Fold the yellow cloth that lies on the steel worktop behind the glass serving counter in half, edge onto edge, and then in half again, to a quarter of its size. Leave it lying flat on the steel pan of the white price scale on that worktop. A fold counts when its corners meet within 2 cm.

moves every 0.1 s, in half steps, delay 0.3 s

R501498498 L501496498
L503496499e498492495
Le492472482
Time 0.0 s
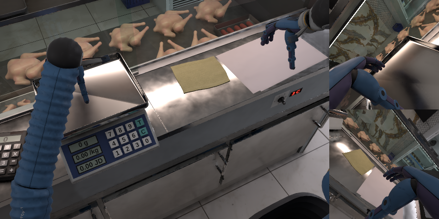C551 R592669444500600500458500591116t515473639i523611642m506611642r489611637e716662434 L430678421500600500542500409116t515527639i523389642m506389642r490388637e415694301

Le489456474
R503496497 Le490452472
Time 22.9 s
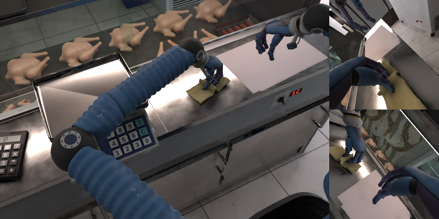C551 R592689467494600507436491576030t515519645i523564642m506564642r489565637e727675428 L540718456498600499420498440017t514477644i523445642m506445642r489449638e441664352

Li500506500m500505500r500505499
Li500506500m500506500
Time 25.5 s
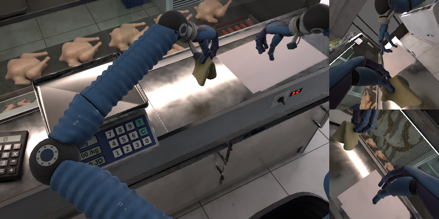C551 R593689467494600507436491576030t515519645i523564642m506564642r489565637e728674428 L535680453516598513422520441009t514478644i524454643m506453643r489458637e433658340

hold
hold
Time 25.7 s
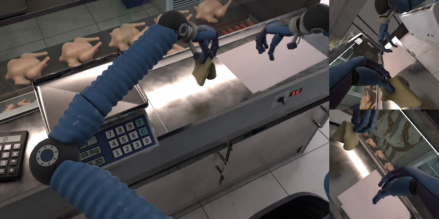C551 R592689467494600507436491576030t515519645i523564642m506564642r489565637e728674428 L535680453516598513422520441009t514478644i524454643m506453643r489458637e433658340

L477482497502500494500
R499496497 L451466498506500490500
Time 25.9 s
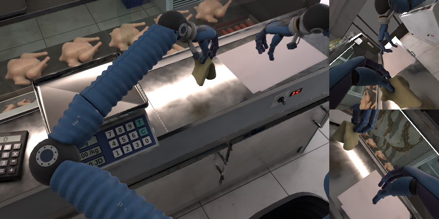C551 R592689467494600507436491576030t515519645i523564642m506564642r489565637e727674428 L535680453516598513422520441009t514478644i524454643m506453643r489458637e433658340

L423454497510500487500e474524464
L411446496512500486500e470526456
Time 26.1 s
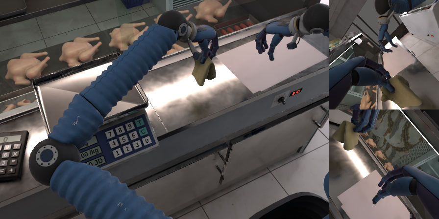C551 R592689467494600507436491576030t515519645i523564642m506564642r489565637e728674428 L535679453516598513422521442009t514478644i524454643m506453643r489458637e433658340

L403444495513498484500e472530456
L399448494513500484500e474534457
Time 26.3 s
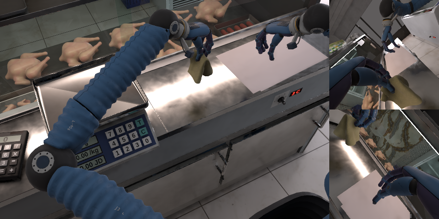C551 R592689467494600507436491576030t515519645i523564642m506564642r489565637e727674428 L528675453521597516423526442009t514478644i524454643m506453643r489458637e431660337

L398460487513500484500
L394476479512500481500
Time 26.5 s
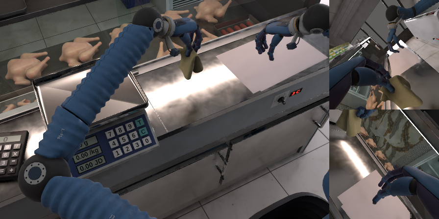C551 R592689467495600507436491576030t515519645i523564642m506564642r489565637e727675428 L519670453526595520424533443009t514478644i524454643m506453643r489458637e427662332

L391490471512500481500e471556439
L391502465513500484500e472554435
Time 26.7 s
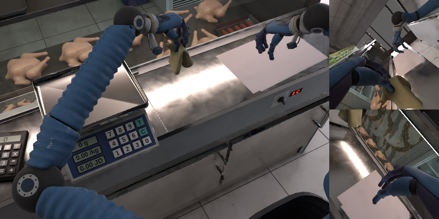C551 R592689467494600507436491576030t515519645i523564642m506564642r489565637e728674428 L509664453531592524426540445009t514477644i524454643m506453643r489458637e424664327

L395510460513500484500e476556436
L399514457511500483500e481558441
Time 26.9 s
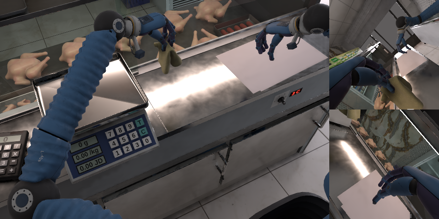C551 R592689467494600507436491576030t515519645i523564642m506564642r489565637e728674428 L498662451538588528429547447009t514477644i524454643m506453643r489458637e421670321

L402518459510500485500e485552442
L409520459510500487500e489548448
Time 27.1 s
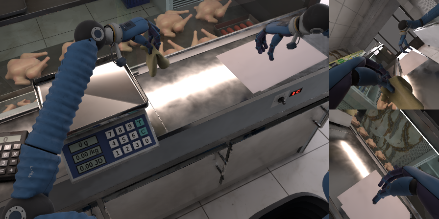C551 R592689467494600507436491576030t515519645i523564642m506564642r489565637e728675428 L484664447544583534433555450009t514477644i524454643m506453643r489458637e416678310

L421520455508500490500e490540449
L433520452505500493500e492528451
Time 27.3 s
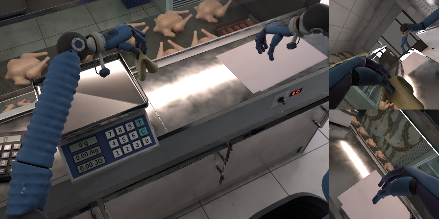C551 R592689467494600507436491576030t515519645i523564642m506564642r489565637e728675428 L476665444547580536436560451009t514477644i524454643m506453643r489458637e415681306

L441518453504500495500e493522452
L445518454502500494500e495520459
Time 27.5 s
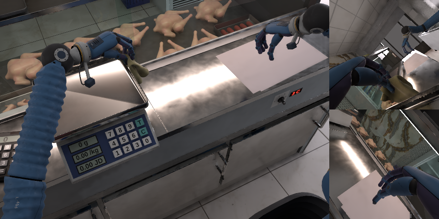C551 R592689467495600507436491576030t515519645i523564642m506564642r489565637e727675428 L465668438551576539439565454009t514477644i524454643m506453643r489458637e413687297

L446518457502502494500e497518460
L448522458e497514460
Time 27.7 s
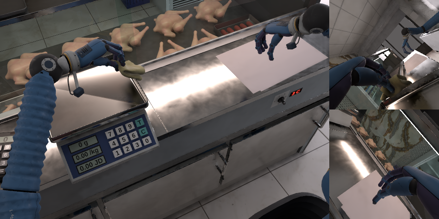C551 R592689467495600507436491576030t515519645i523564642m506564642r489565637e727675428 L460669435552575540440566455009t514477644i524454643m506453643r489458637e413689293

L448518458503500497500
L448518458503500497500e500526468
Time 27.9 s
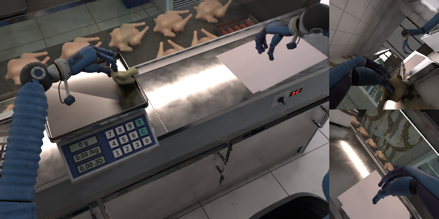C551 R592689467495600507436491576030t515519645i523564642m506564642r489565637e728675428 L453672429554573541442568456009t514477644i524454643m506453643r489458637e412691285

L448520458e502534473
L448522458501500498500e502526473
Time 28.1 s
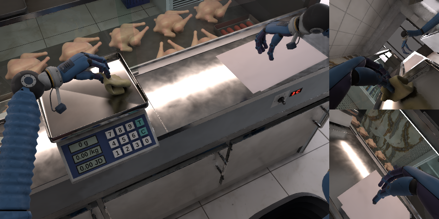C551 R592689467495600507436491576030t515519645i523564642m506564642r489565637e728674428 L448674426555573542442569456009t514477644i524454643m506453643r489458637e411692283

L450524458e502520473
L452522459e504526480
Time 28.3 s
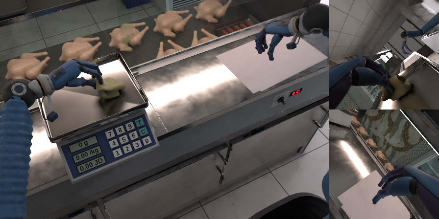C551 R592689467495600507436491576030t515519645i523564642m506564642r489565637e727675428 L443676422556571543443570457009t514477644i524454643m506453643r489458637e411694278

L458520466
L467516474
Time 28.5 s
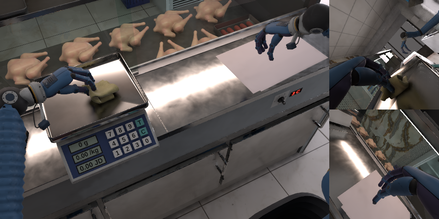C551 R592689467495600507436491576030t515519645i523564642m506564642r489565637e727674428 L435679416556571543444571457009t514477644i524454643m506453643r489458637e411697273

L480506481
L486502486
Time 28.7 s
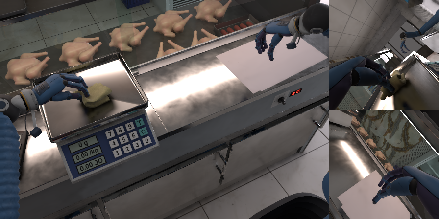C551 R592689467495600507436491576030t515519645i523564642m506564642r489565637e727674428 L432682413556571543444571457009t514477644i524454643m506453643r489458637e412699271

hold
hold
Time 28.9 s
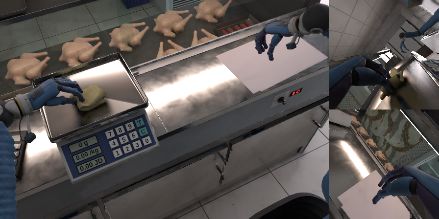C551 R592689467495600507436491576030t515519645i523564642m506564642r489565637e727675428 L428684411556571543444571457009t514477644i524454643m506453643r489458637e412700269

hold
L503496499
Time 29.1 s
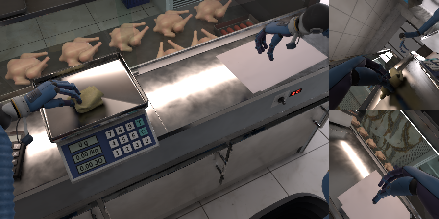C551 R592689467495600507436491576030t515519645i523564642m506564642r489565637e727675428 L427684410556571543444571457009t514477644i524454643m506453643r489458637e412700268

hold
L504496500
L506496500
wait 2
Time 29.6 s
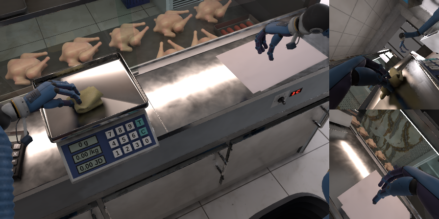C551 R592689467495600507436491576030t515519645i523564642m506564642r489565637e727675428 L427684410556571543444571457009t514477644i524454643m506453643r489458637e412700268

hold
L501494496t501496500i499503498m500501498r500498500
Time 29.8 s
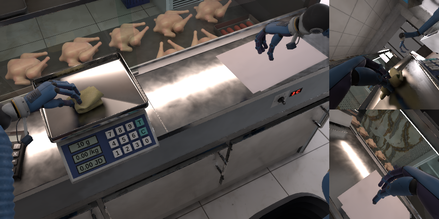C551 R592689467495600507436491576030t515519645i523564642m506564642r489565637e727675428 L427684410556571543444571457009t514477644i524454643m506453643r489458637e412700268

L500494496t501502500i500492500m500491500r499487502
L500494496t501511500i500481500m500481500r500472502
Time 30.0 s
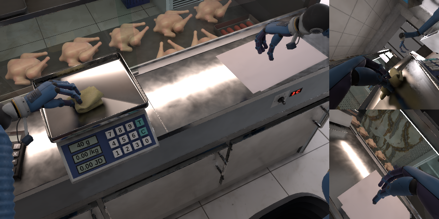C551 R592689467495600507436491576030t515519645i523564642m506564642r489565637e727675428 L427684410556571543444571457009t514477644i524454643m506453643r489458637e412700268

L499494497t500514500i500480500m499477500r500470501
L499494497t500512499i499482499r501482498
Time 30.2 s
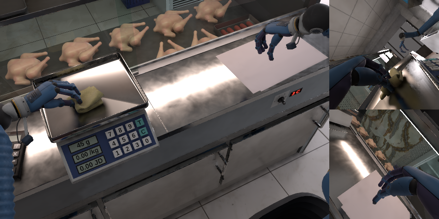C551 R592689467495600507436491576030t515519645i523564642m506564642r489565637e727675428 L427684410556571543444571457010t514477644i524453643m507452643r489457637e412700268

L499498497t500511498i499489499m500491499r500493498
L498498495t500511498r500499499
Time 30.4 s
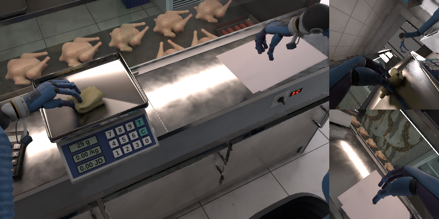C551 R592689467495600507436491576030t515519645i523564642m506564642r489565637e727675428 L427684409556571543444571457021t515480645i524445643m507443643r489444639e412700268

L496498494t499512498i500498500
L484490485495500507500t499512498
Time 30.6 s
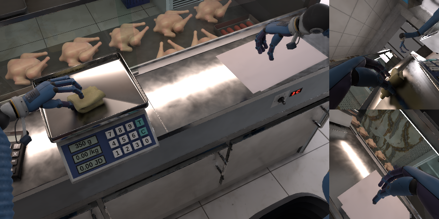C551 R592689467495600507436491576030t515519645i523564642m506564642r489565637e727675428 L426683409556571543444571457038t515484645i524432643m506429643r489427639e412700268

L475480477488500514500t499511498
L484464481483500521500t500509498
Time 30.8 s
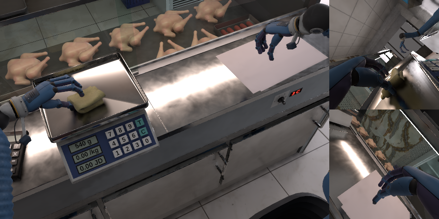C551 R592689467495600507436491576030t515519645i523564642m506564642r489565637e727675428 L426683409556571543444571457046t515487644i523426642m506426642r489425637e412700267

L502452490481502527500t500501500
L522448500479502530500t500496500e495454539
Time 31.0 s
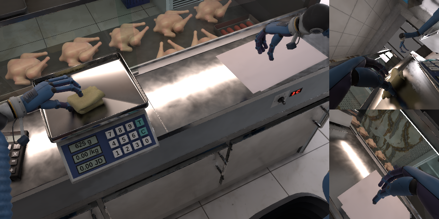C551 R592689467495600507436491576030t515519645i523564642m506564642r489565637e727675428 L424682408555572542442569456049t515490644i523426642m506426642r489425638e412699267

L534450507477500530500
L544458513477498530500t500496500
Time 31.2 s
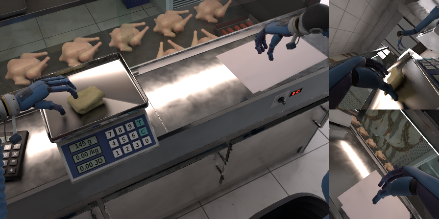C551 R592689467495600507436491576030t515519645i523564642m506564642r489565637e727675428 L422679405548580536436560452055t515496643i523426642m506426642r489426638e411693270

L551468518478500528500
L556480521480500529500
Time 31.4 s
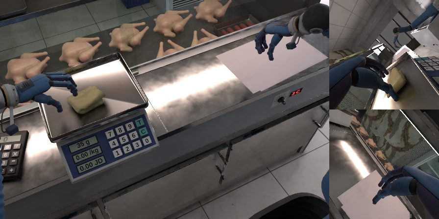C551 R592689467495600507436491576030t515519645i523564642m506564642r489565637e727675428 L423675405541586531431552449054t515495643i523426642m506426642r489426638e411691272

L560492522479500530500
L558514521479500530500e505474552
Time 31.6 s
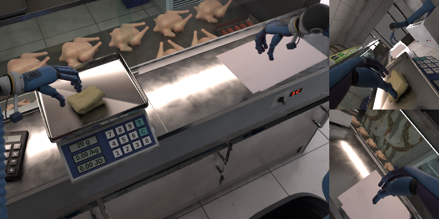C551 R592689467495600507436491576030t515519645i523564642m506564642r489565637e727675428 L428671406529593522426536444049t515490644i523426642m506426642r489426638e410685279

L552534521481500527500
L532550511485500520500
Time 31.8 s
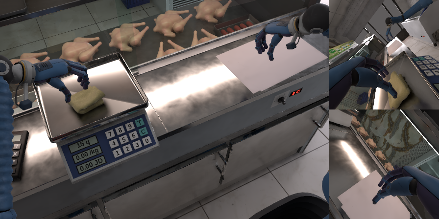C551 R592689467495600507436491576030t515519645i523564642m506564642r489565637e727675428 L431670408522596516423528442049t515490644i523426642m506426642r489426638e411683282

L516554504490500513500
L503542499495500507500
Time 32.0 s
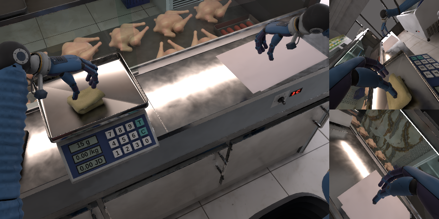C551 R592689467495600507436491576030t515519645i523564642m506564642r489565637e727675428 L437671410511599509421514440049t515490644i523426642m506426642r489426638e411680287

L501528498
L501514498
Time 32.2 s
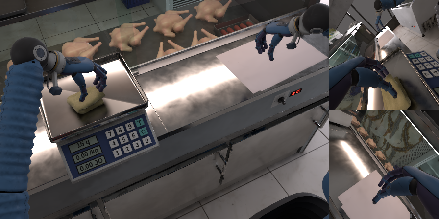C551 R592689467495600507436491576030t515519645i523564642m506564642r489565637e727675428 L440677411503600503420504440049t515490644i523426642m506426642r489426638e412680290

L501506498t500502500
hold
